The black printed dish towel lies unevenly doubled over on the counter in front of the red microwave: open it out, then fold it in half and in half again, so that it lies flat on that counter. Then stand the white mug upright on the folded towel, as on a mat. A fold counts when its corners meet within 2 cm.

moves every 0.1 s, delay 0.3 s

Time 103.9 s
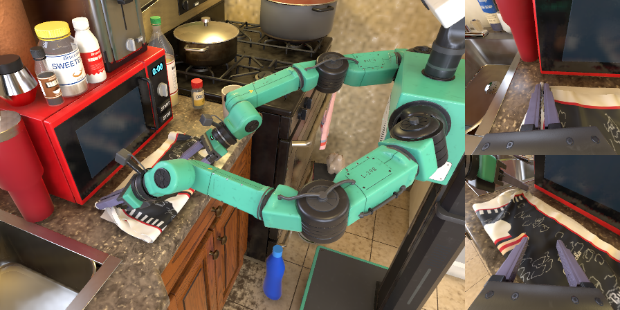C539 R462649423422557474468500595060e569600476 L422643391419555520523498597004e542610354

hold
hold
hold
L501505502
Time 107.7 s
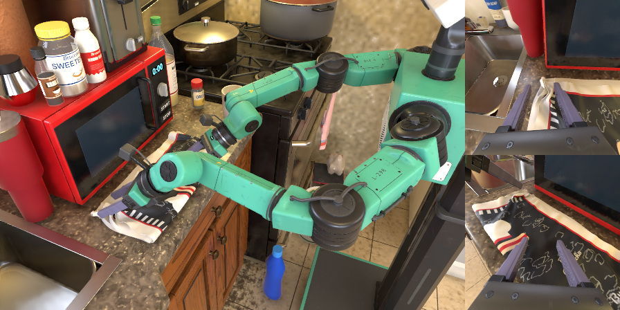C539 R462649423423557474468500595060e569600476 L428639385423561518523500597047e545607349

R495484533500509500500 L525475489500497500500
R493487543500512500486 L527475488500496500500
R492492545500513500500 L525476489500496499500
R492497544500513500495 L522480490500496498500
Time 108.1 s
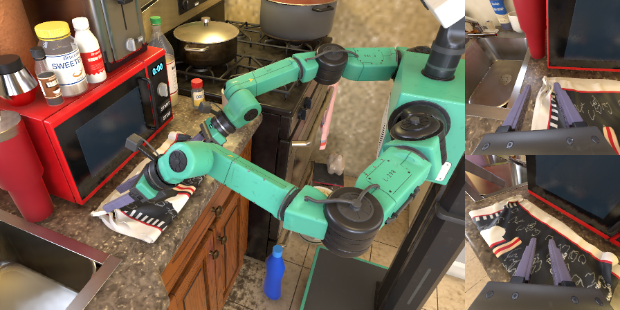C539 R461642430422558477472500596025e569595480 L435630382423561517521500598047e549603343

R492500541500512500500 L520484491500497498500
R493503538500511500495 L518486491500497498500
R496505533500509500500 L514489494500497498500
R499506527500505500500 L509493497
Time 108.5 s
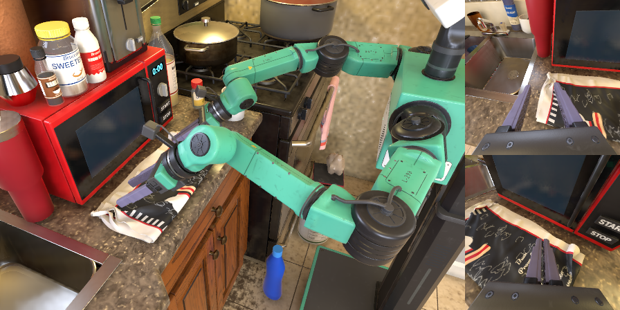C539 R457640449419558492491500600003e570591484 L445621377423562512515500599047e556599336

R502509521
R503513516 L502499500499500499500
R504512513
R505509512 L501499501500500500500
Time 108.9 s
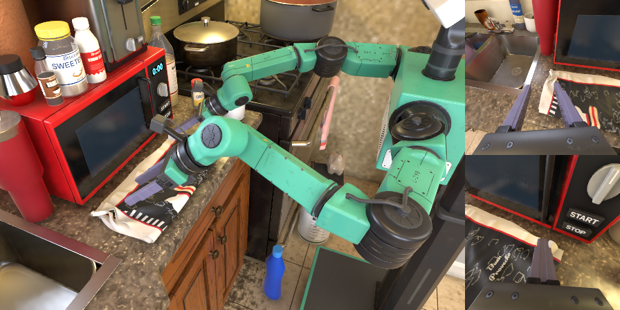C539 R455642462418558500501501600000e570593487 L450617374424564510512499599047e560597334

R505506510
R505505508
R504503505
L501499500
